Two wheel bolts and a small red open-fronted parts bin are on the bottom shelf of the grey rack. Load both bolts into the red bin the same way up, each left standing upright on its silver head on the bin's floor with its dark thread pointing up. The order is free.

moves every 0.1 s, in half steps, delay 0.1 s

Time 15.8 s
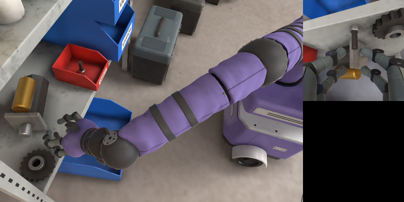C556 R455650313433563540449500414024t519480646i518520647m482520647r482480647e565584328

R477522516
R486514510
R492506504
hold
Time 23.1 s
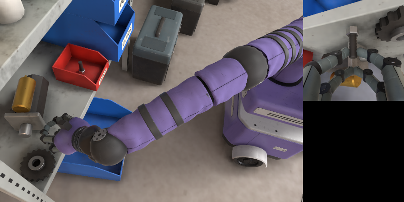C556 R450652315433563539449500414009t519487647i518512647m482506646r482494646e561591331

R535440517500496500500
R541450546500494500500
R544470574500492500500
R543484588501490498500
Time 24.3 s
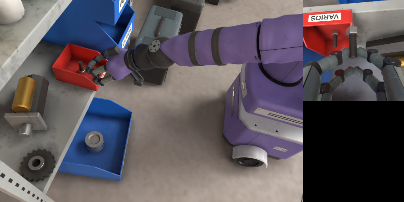C556 R472641362426563523470500405009t519487647i518512647m482506646r482494646e584557323

R476498566502494501500
R478500553500496500500
R484502537500496500500
R490500518
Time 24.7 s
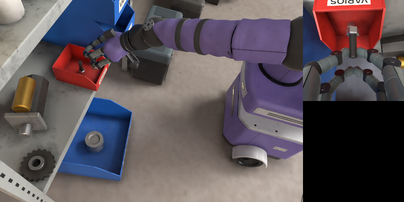C556 R467641378425563519475500403009t519487647i518512647m482506646r482494646e577565324

hold
hold
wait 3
R501498503
R501498506
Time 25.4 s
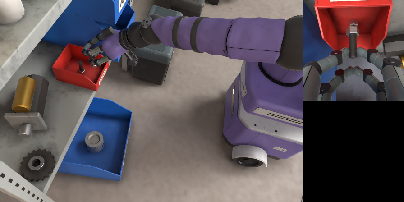C556 R466641380425563519476500403009t519487647i518512647m482506646r482494646e575566325

hold
hold
hold
R500502500
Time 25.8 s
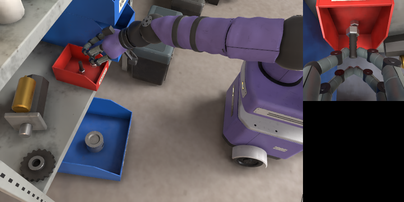C556 R466641380425563519476500403009t519487647i518512647m482506646r482494646e575566326

R497516501
R494532498
R492538497
R492538497e487546491
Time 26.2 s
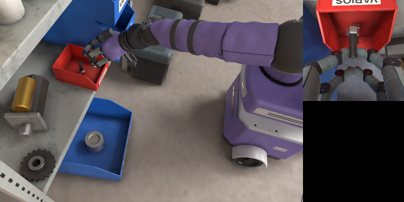C556 R465645381425563519476500403009t519487647i518512647m482506646r482494646e573569325

R496534499
R498526499
R500518500
R502512501
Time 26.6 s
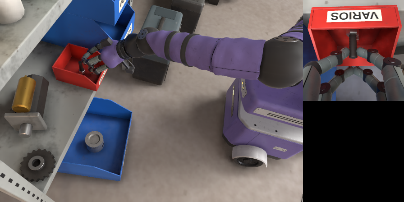C556 R464653380425563519476500403009t519487647i518512647m482506646r482494646e572577323

R501506503
hold
hold
Rt500507497i500490496m500493497r500507497
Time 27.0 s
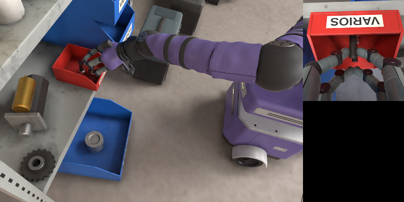C556 R464654380425563519476500403009t519487647i518512647m482506646r482494646e571579323

Rt500502499i500497499m500498499r500502499
Rt500499500i500501500m500501500r500499500
R500500500t500499500i500501500m500501500r500499500
Rt500498500i500502500m500502500r500498500
Rt500498500i500502500m500502500r500498500
Rt500495500i500505500m500507500r500493500
Rt500493500i500507500m500512501r500488501
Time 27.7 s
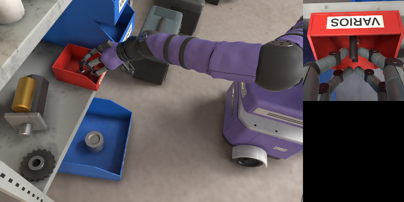C556 R464655381425563519476500403015t519484647i518515647m482509646r482491646e571579323

R500498500t500496500
R501498498t500498500i500503500
R500500500i500501499m500503500r500497500
R498500503i500500499
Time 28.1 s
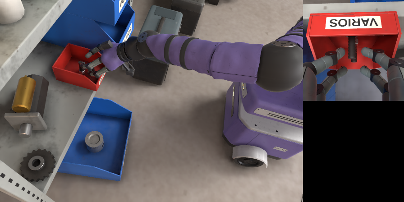C556 R465654380425563519476500403026t519479647i518521647m482519647r482481647e572579323

R499498504m500501500r500499500
R507488500
R518476495
R534464490498500499500
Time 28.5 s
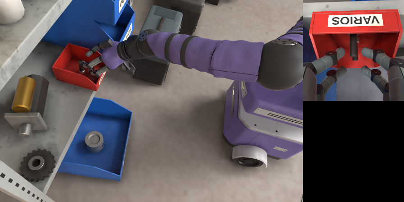C556 R465653380425563519476500403026t519479647i518521646m482521647r482479647e572578323

R549458485498500496500
R564458481498500492500e551432489
R572460480498500489500
R569464482497500491500
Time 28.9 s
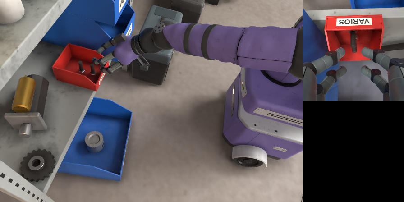C556 R478644377427566518476500403026t519479647i518521646m482521647r482479647e580566321

R560470483498500492500
R548478487500500493500
R537482492e531466504
R519490496499500497500e516484501
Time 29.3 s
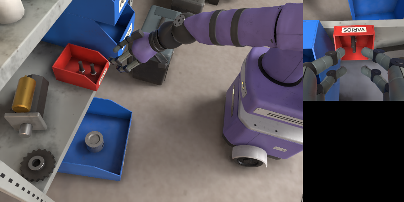C556 R490638374431570517476500403026t519479647i518521646m482521647r482479647e591552322

hold
R500500500
hold
R501500498
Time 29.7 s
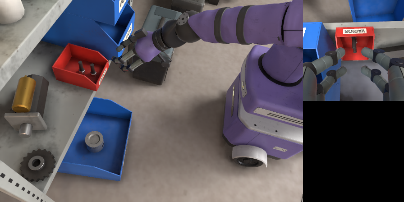C556 R492637374431571517476500403026t519479647i518521646m482521647r482479647e593550322

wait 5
R500500500
hold
R499498502
hold
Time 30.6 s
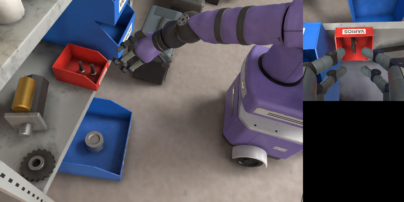C556 R492637373431571517476500403026t519479647i518521646m482521647r482479647e593550322

hold
hold
hold
hold
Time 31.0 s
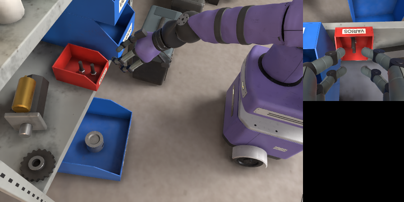C556 R492637373431571517476500403026t519479647i518521646m482521647r482479647e593550322

R501500503
hold
hold
R500500500
hold
hold
hold
hold
hold
R501498498
hold
R499500497
R499500497
done
